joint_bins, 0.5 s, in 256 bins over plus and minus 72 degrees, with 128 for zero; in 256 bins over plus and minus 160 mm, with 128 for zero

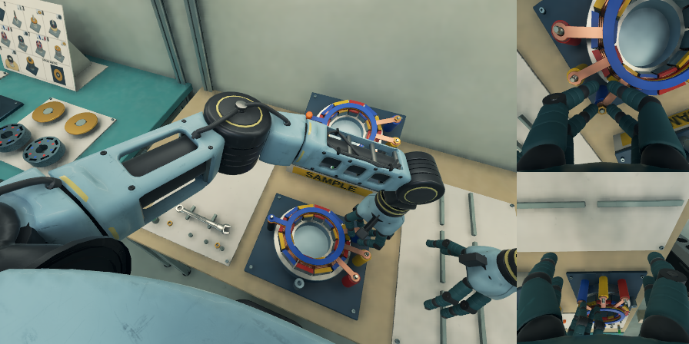R joints 81 86 -106 123 -92 60 36, 351 -291 987, 0 26 -97, -100 1 0, 112, tips 19 -66 132, 19 66 131, -19 66 131, -19 -66 131. L joints 78 -13 -103 64 88 -79 -39, 393 -128 974, -8 4 -100, 46 89 0, 9, tips 18 13 131, 19 -12 131, -19 -14 131, -19 13 131. Torso joints 843. Base. Camera 118 24 1530, 51 21 -83, 38 -93 0

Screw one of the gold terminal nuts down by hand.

128 128 128 128 127 127 128 255 128 128 128 128 128 128 128 128 128 128 128 128 128 128 126 128 126 128 92 20 128 128 128 128 128 128 128 128 129 128 128 128 130 128 128 128
